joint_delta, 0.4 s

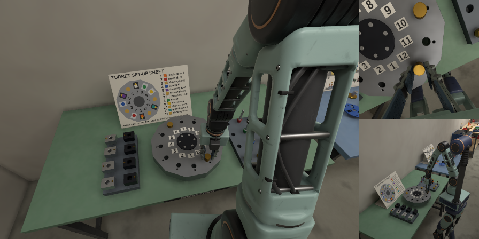R joints -7 22 -3 138 3 20 2, 349 28 89, 0 0 -100, -1 -100 0, 28. Torso joints 441. Base. Camera -2 138 724, 65 2 -76, 3 -100 0

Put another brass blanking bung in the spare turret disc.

R503530504499503470497489 B500500500
